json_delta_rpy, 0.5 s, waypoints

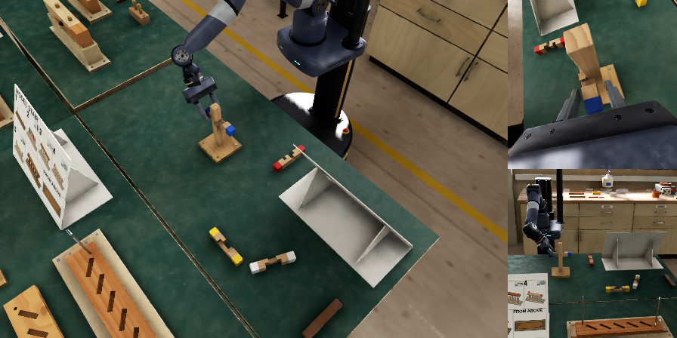R 646 200 922, -9 63 -77, 99 13 -1, 48. Base. Camera 1005 1039 1902, -30 -47 -83, -84 54 0

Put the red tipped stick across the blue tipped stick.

{"arm": {"position": {"x": -0.3, "y": -20.3, "z": 27.9}, "rotation": {"roll": 0.2, "pitch": -0.5, "yaw": 0.2}}, "base": {"forward": -0.1, "left": 0.0, "turn_left": 0.0}}
